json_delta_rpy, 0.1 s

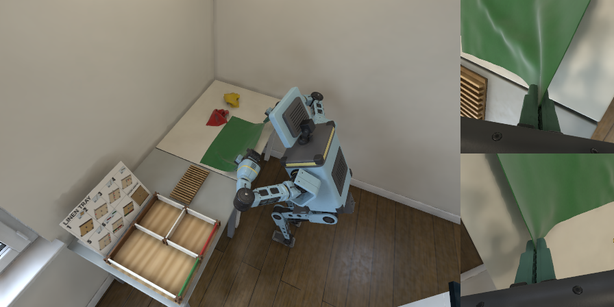R 481 -323 869, 47 1 -88, 88 3 47, 2. L 483 198 867, 47 2 -88, -88 -3 -47, 2. Base. Camera 126 1110 2191, 26 -59 -77, -89 -45 4

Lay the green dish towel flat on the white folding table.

{"right": {"position": {"x": -6.5, "y": -0.9, "z": -7.5}, "rotation": {"roll": 0.1, "pitch": 0.8, "yaw": 0.5}, "grip": 0.00}, "left": {"position": {"x": -7.0, "y": -0.3, "z": -7.8}, "rotation": {"roll": -0.4, "pitch": 0.4, "yaw": 0.0}, "grip": 0.00}}
